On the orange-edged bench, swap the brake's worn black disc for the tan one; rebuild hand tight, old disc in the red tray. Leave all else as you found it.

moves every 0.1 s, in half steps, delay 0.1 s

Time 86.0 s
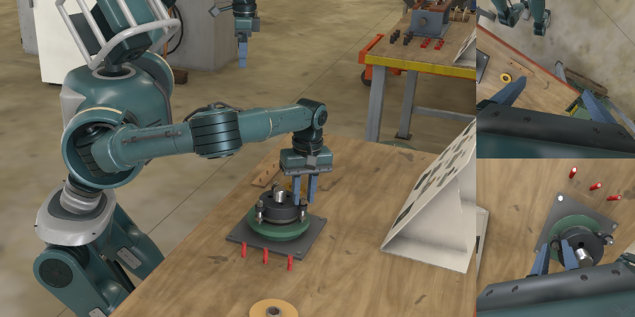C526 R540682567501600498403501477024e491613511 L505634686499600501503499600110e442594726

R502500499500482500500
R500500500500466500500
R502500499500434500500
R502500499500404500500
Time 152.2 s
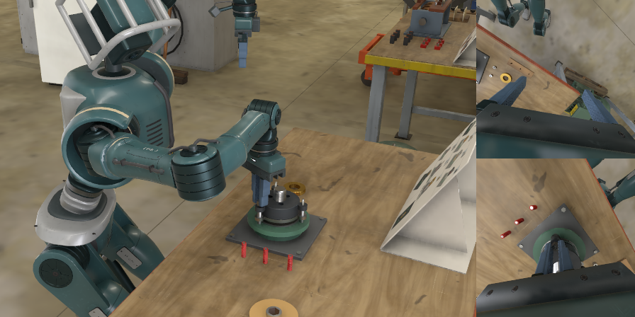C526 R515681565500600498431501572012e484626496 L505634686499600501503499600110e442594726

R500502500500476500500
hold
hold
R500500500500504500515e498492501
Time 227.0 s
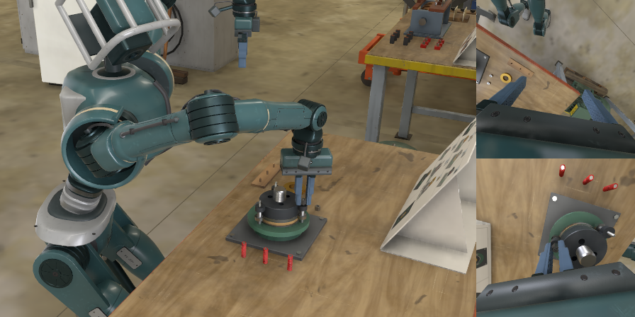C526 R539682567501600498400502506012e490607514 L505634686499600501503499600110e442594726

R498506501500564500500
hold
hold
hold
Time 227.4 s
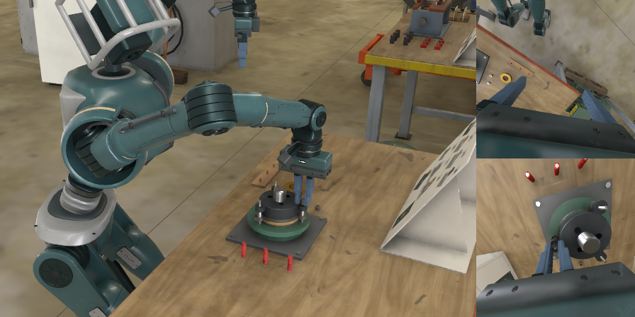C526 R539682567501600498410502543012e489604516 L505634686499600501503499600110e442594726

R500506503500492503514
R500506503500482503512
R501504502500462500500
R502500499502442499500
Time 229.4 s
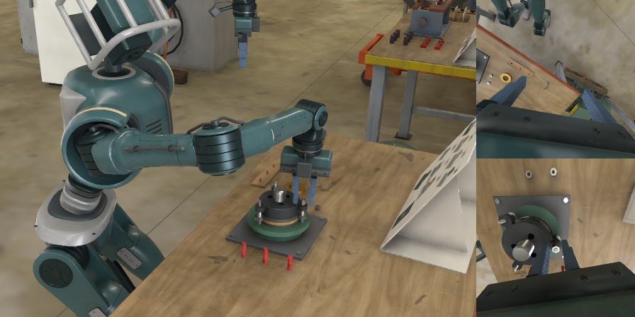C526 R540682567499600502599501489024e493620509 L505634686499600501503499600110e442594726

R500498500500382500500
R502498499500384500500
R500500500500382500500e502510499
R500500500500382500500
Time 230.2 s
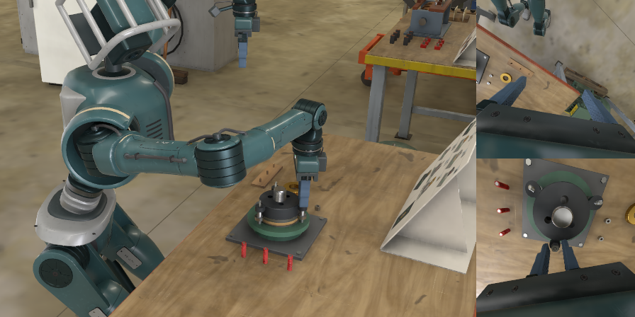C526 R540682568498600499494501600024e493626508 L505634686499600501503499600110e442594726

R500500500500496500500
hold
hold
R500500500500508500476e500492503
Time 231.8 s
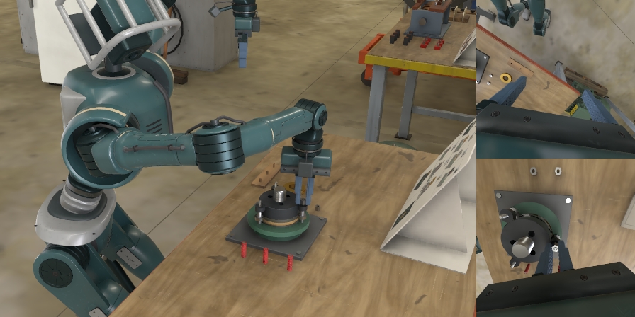C526 R540682567499600502593501464012e492619510 L505634686499600501503499600110e442594726

R500498503502618499500
R500498503502618499500
R500500503500618500500e497480508
R501500504500616500500
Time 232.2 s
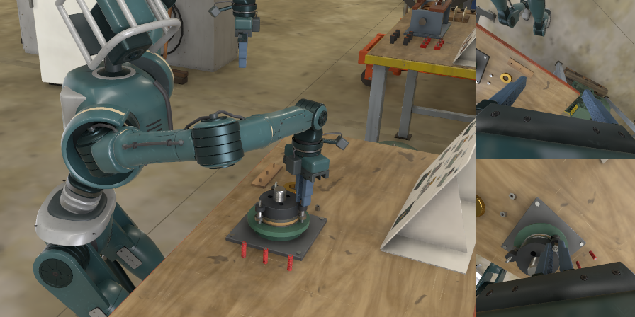C526 R540682567501600502530501405012e492616510 L505634686499600501503499600110e442594726

R501500504500618500500
R500500503500618500500
R500500503500618500500e495476510
R500500503500618500500
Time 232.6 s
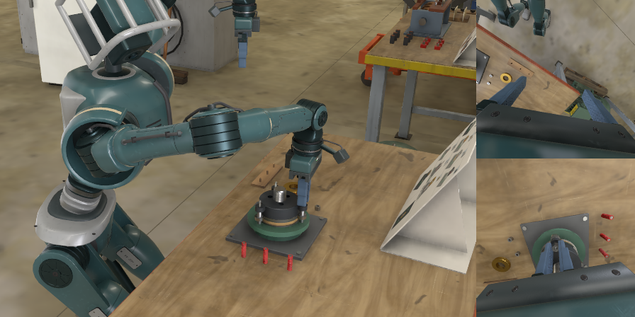C526 R540682567502600500454501411012e491613512 L505634686499600501503499600110e442594726

R500500503500618500500
R501500502500616500500
R501500502500616500500
R501500502500618500500
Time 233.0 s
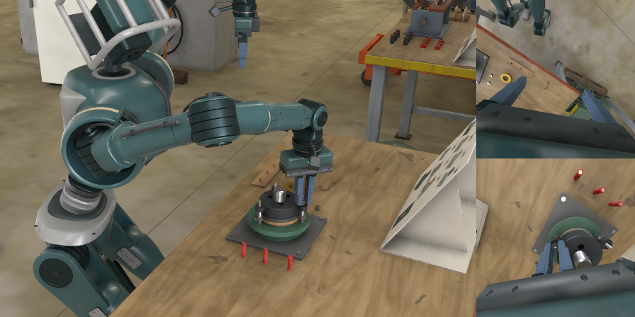C526 R539682567501600498402501480012e490609514 L505634686499600501503499600110e442594726

R500500503500610500500e495472518
R500500503500568500500
R500500503500524500500
hold
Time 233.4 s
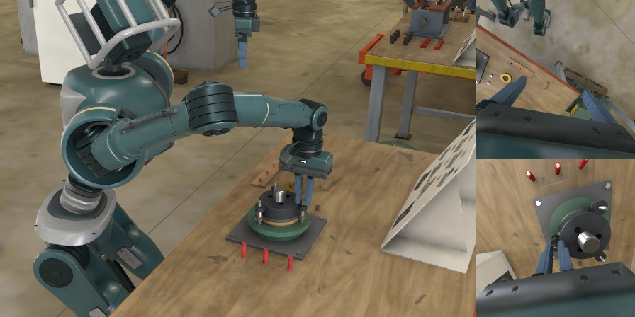C526 R539682567500600498410501544012e489604516 L505634686499600501503499600110e442594726

hold
R501498502500492500514
R501498502500482500512
R500500500500462500500
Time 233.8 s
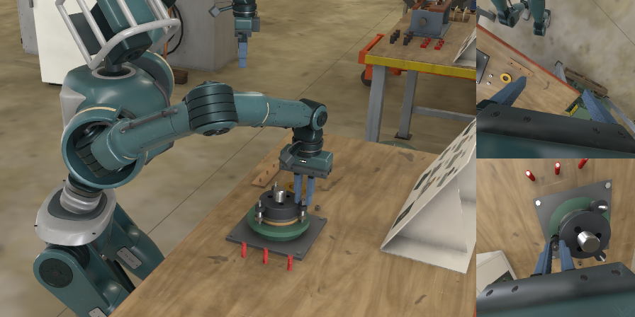C526 R540682567500600498408501540020e489604516 L505634686499600501503499600110e442594726

R500500500500442500500
R498500501500416500500
R500500500500394500500
R499502498500384500500
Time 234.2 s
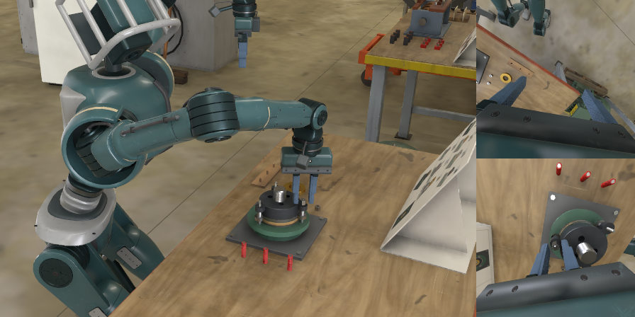C526 R539682567501600498402501478024e490608514 L505634686499600501503499600110e442594726

R500500500500382500500
R500500500500382500500e503516492
R500500500500382500500
R499500498500382500500
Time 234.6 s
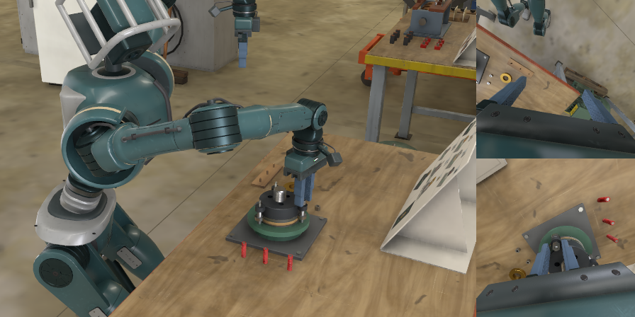C526 R540682567502600500447501415024e491612512 L505634686499600501503499600110e442594726

R499502498500382500500
R499500498500382500500
R500500500500382500500e502512496
R500500500500382500500
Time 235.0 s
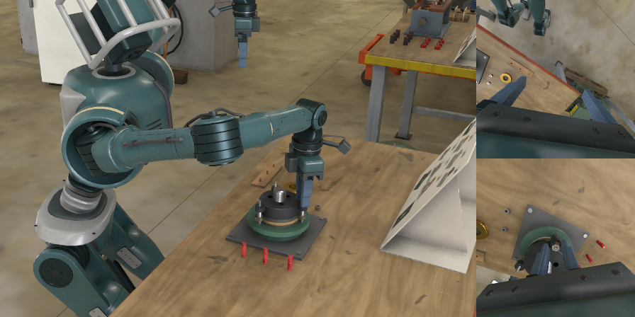C526 R540682567501600502533501406024e492616510 L505634686499600501503499600110e442594726

R501500502500382500500
R500502500500382500500
R500504500500384500500e502512496
R500502500500384500500
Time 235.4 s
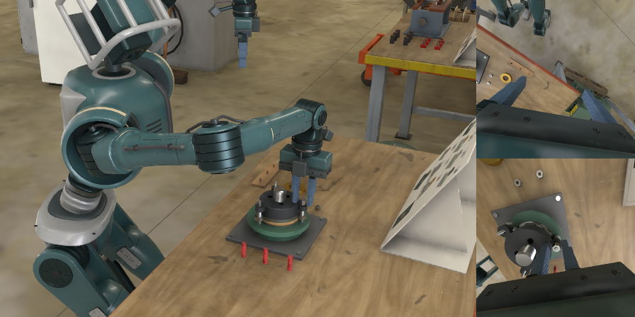C526 R540682567500600502594501467024e492620509 L505634686499600501503499600110e442594726

R500500500501382502500
R502500499501382502500
R502500499500382500500e502508499
R500500500500382500500
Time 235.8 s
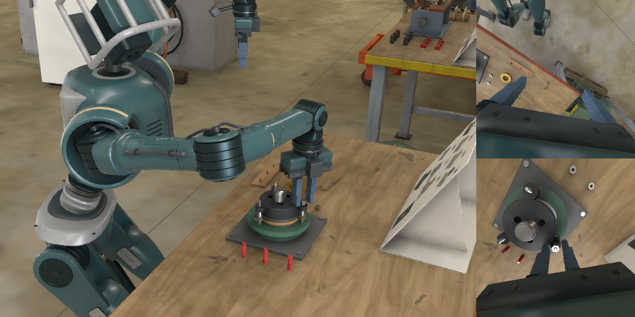C526 R540682567498600501578501562024e493623508 L505634686499600501503499600110e442594726

R498498501500382500500
R500500500500382500500
R500500500500390500500
R500500500500432500500e500500500
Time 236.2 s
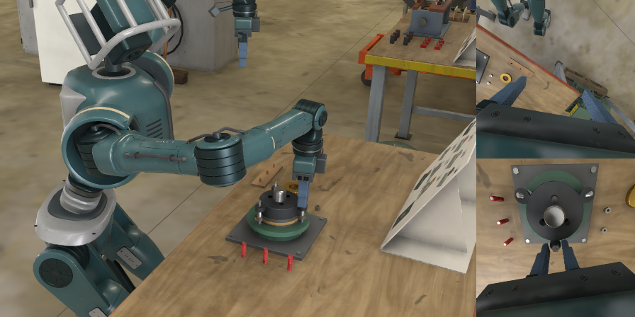C526 R540682567498600499503501600024e493626508 L505634686499600501503499600110e442594726

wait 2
R500500500500500500500
hold
R500500500500502500476
R500500500500508500500
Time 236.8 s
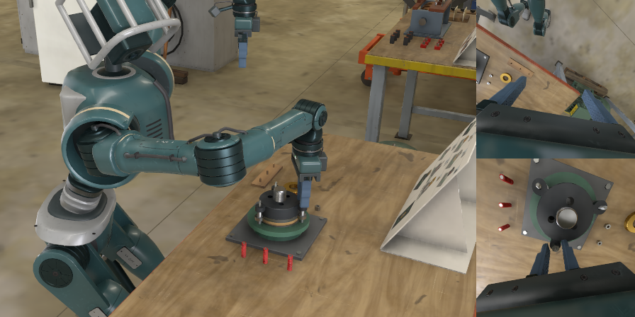C526 R540682567498600499492501600024e493625508 L505634686499600501503499600110e442594726

R501498502500516500500
R501498502500534500500
R501498502500556500500
R501498502500584500500
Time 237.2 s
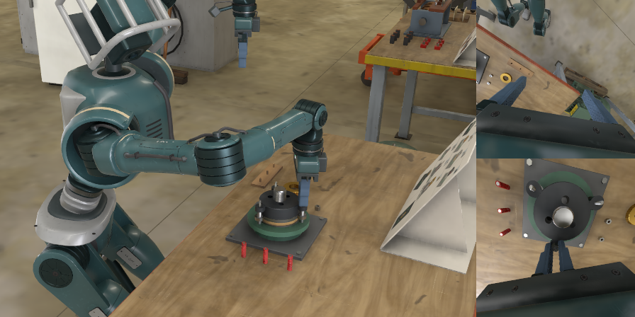C526 R540682567498600499507501600013e493625508 L505634686499600501503499600110e442594726

R501498502500606500500
R501498502500616500500e497484503
R501498502500618500500
R500496500499618498500
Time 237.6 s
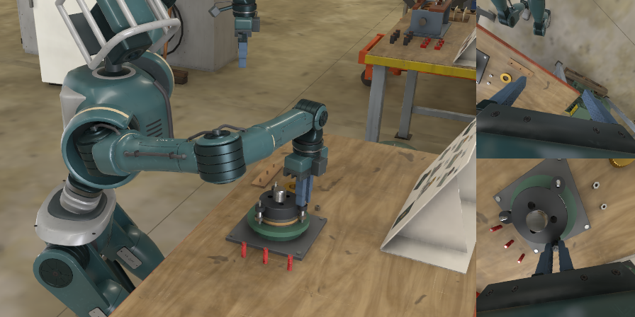C526 R540682567497600501573502569012e493623509 L505634686499600501503499600110e442594726

R500496500499618498500
R500496500500618500500e497480505
R498496501500618500500
R498498501499618498500
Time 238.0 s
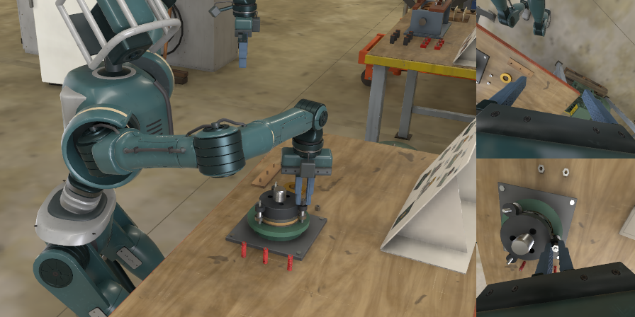C526 R540682567499600502599502486012e493620509 L505634686499600501503499600110e442594726

R498498501499618498500
R500498500500618500500
R500498500500618500500e497478508
R500498500500618500500
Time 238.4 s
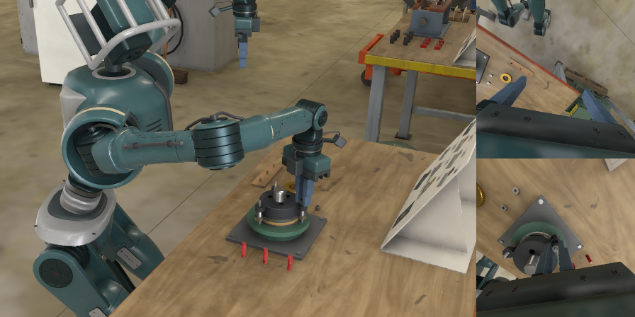C526 R540682567501600502551501414012e492618510 L505634686499600501503499600110e442594726

R500498503500618500500
R500498503500618500500
R500498503500616500500
R498498501500616500500e495476510
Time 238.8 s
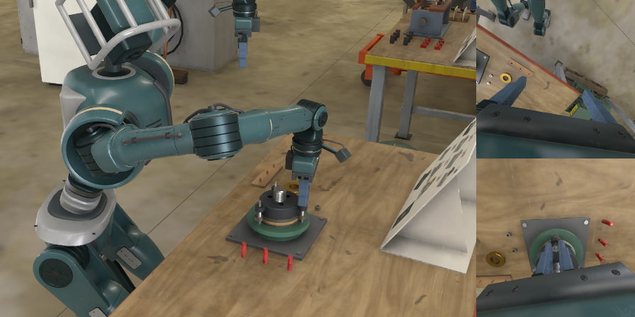C526 R540682567502600501464501407012e491613511 L505634686499600501503499600110e442594726

R501498502500618500500
R501498502500618500500
R501498502500618500500
R500498503500618500500
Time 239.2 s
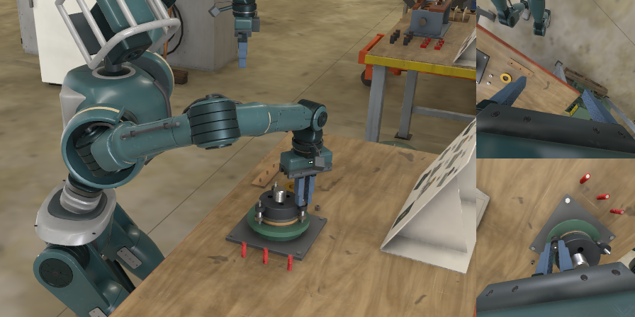C526 R540682567502600499405501469012e490609513 L505634686499600501503499600110e442594726

R500498503500610500500e495474518
R500498503500568500500
R501498502500524500500
hold
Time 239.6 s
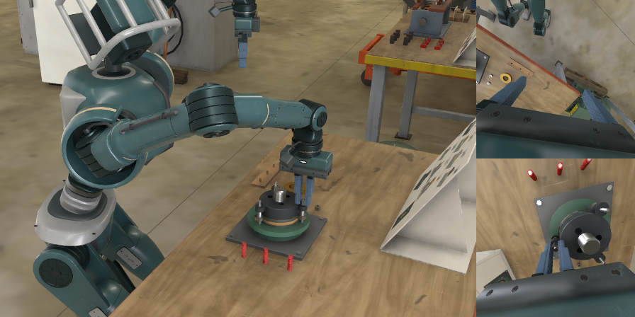C526 R539682567500600498409501542012e489604516 L505634686499600501503499600110e442594726

hold
R501498504500492500514
R501498504500482500512
R500498503500462500500
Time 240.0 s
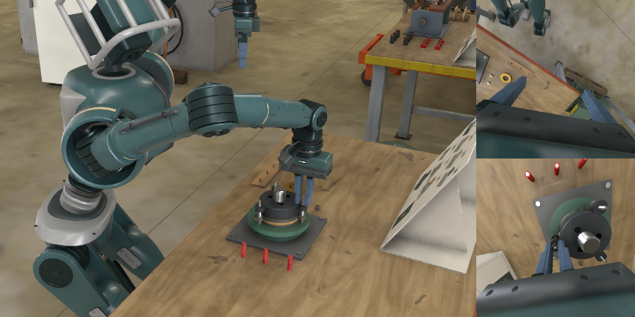C526 R539682567500600497409501542013e489604516 L505634686499600501503499600110e442594726

R499502498500442500500
R500502497500414500500
R502500499500392500500
R500502500500384500500
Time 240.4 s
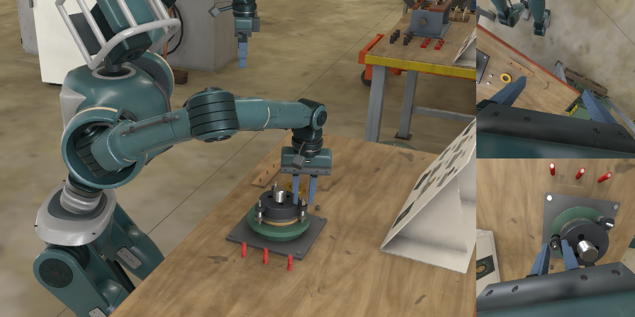C526 R540682567502600498401501488024e490609514 L505634686499600501503499600110e442594726

R499502498500384500500
R499500498500384500500e503516492
R499500498500382500500
R499500498500382500500
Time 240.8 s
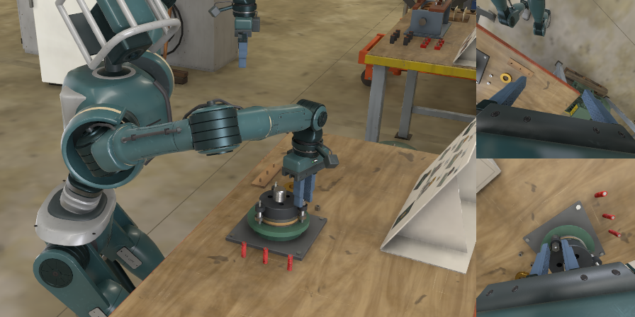C526 R540682567502600500438501422024e491612512 L505634686499600501503499600110e442594726

R500500500500382500500
R501500502500382500500e503512497
R501500502500382500500
R500500500500382500500
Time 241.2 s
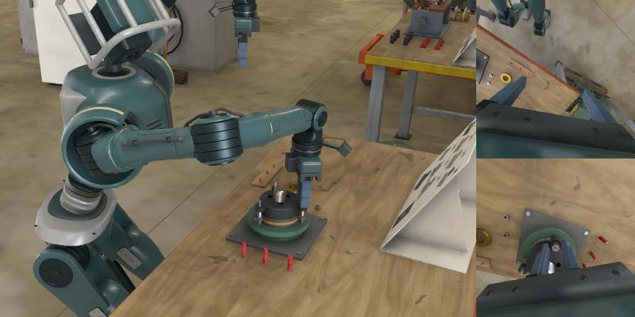C526 R540682567501600502533501406024e492617510 L505634686499600501503499600110e442594726

R499500498500382500500
R500500500500382500500
R501500502500382500500e503508500
R500500500500382500500
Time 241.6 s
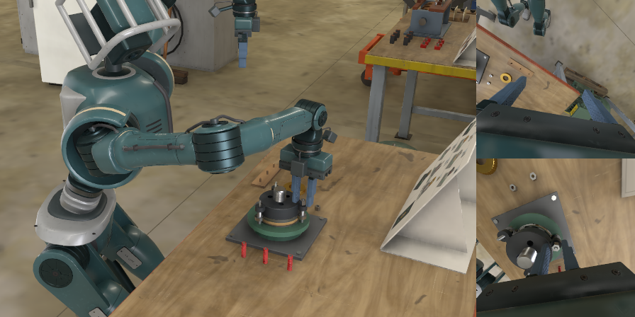C526 R540682567500600502590501457024e492620509 L505634686499600501503499600110e442594726

R500500500500382500500
R500502500500382500500
R501502502500384500500
R501502502500384500500e503508500
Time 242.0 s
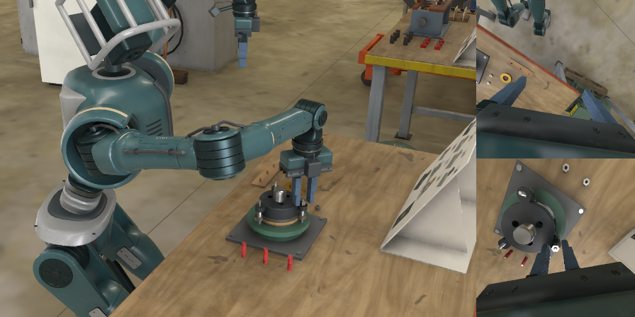C526 R540682567498600501590501544024e493623509 L505634686499600501503499600110e442594726

R501500502500382500500
R500498500500382500500
R499498498500390500500
R500498500500432500500
